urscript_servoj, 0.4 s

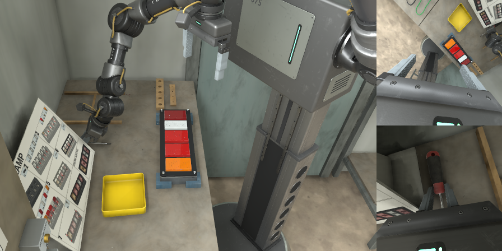R joints 43 51 -100 80 -9 -46 129, 496 -485 19, 49 -32 -81, -55 -83 -1, 27. L joints 138 -4 -97 118 -55 36 -139, 314 -40 541, 0 0 -100, 0 -100 0, 110. Torso joints 944. Base. Camera 795 490 967, -49 -57 -66, -79 61 6
servoj([0.7587, 0.8907, -1.7413, 1.3894, -0.1588, -0.8005, 2.2564]) # right
rq_move(192) # right
servoj([2.4001, -0.0746, -1.6929, 2.0612, -0.9581, 0.6248, -2.4266]) # left
rq_move(0) # left
set_torso([0.944])
set_base([0.000, 0.000, 0.0000])

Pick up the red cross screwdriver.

servoj([0.7653, 0.9162, -1.7296, 1.4416, -0.1761, -0.8270, 2.2586]) # right
rq_move(222) # right
servoj([2.4005, -0.0743, -1.6918, 2.0627, -0.9579, 0.6245, -2.4249]) # left
set_base([0.000, 0.000, -0.0002])
